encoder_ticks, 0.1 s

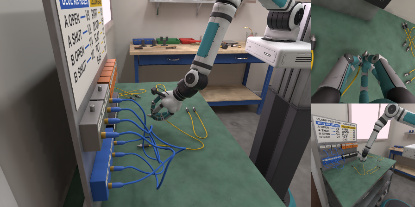R joints -33 59 98 84 -34 73, 644 219 76, 61 -26 -75, -59 -79 -20, 6, tips 0 -10 145, 8 -3 144, 4 7 144, -4 14 146, -11 -8 146. Torso joints 849. Base. Camera 638 1001 520, 1 -90 -45, -100 -1 1
1668,2721,3168,3008,1663,2881,6,0,-10,145,8,-3,144,4,7,144,-4,14,146,-11,-8,146,849,0,0,2048

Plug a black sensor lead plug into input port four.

1667,2721,3168,3008,1662,2881,0,0,2,137,-7,2,133,-4,-6,134,4,-6,133,7,3,133,850,0,0,2048
